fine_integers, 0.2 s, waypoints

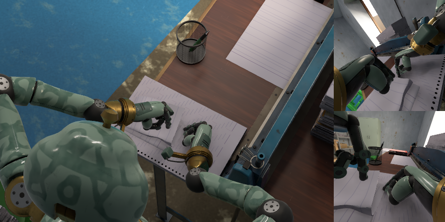R 450 52 29, 24 63 -74, 97 -17 17, 0, tips 18 37 67, 16 33 101, 5 36 62. L 408 90 84, 14 -39 -91, -84 44 -32, 0, tips 18 -37 68, 15 -40 104, 5 -37 63. Camera -34 -206 1309, 35 23 -91, 54 -84 -1
45043,5186,2876,-19710,-17727,-9158,0,1814,3706,6735,1580,3281,10140,488,3622,6233,40785,8957,8361,14913,-26052,6462,0,1769,-3715,6754,1453,-4041,10435,522,-3688,6264

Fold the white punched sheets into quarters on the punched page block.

44898,5346,3019,-19711,-17732,-9132,0,1811,3722,6736,1480,3581,10240,486,3628,6231,40868,8988,8299,14911,-26047,6457,0,1776,-3703,6724,1453,-4051,10437,506,-3708,6308
